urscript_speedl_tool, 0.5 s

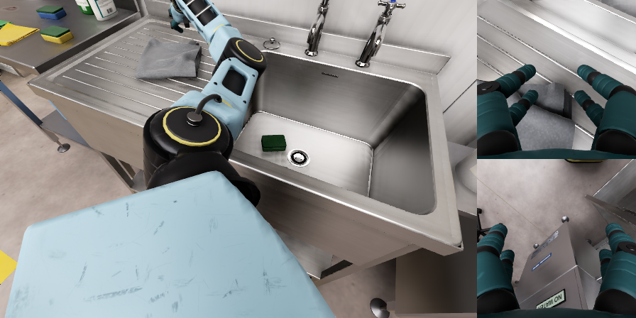R 427 267 -177, 0 100 0, -34 0 94, 112, tips 19 -66 131, 19 66 131, -19 66 131, -19 -66 131. L -174 319 831, -9 68 73, 99 0 13, 48, tips 19 32 131, 19 -32 131, -19 -32 131, -19 32 131. Camera 1301, 0 80 59, 100 0 0

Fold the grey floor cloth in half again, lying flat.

speedl(in_tool([0.000, 0.000, 0.000, 0.00, 0.00, 0.00]), a=5) # right
rq_move(0) # right
set_thumb([0.000, 0.000, 0.000]) # right
set_index([0.000, 0.000, 0.000]) # right
set_middle([0.000, 0.000, 0.000]) # right
set_ring([0.000, 0.000, 0.000]) # right
speedl(in_tool([-0.008, -0.002, 0.054, 0.00, 0.02, -0.01]), a=5) # left
rq_move(188) # left
set_thumb([0.000, -0.007, 0.001]) # left
set_index([0.000, 0.009, 0.001]) # left
set_middle([0.000, 0.007, 0.001]) # left
set_ring([0.000, -0.007, 0.001]) # left
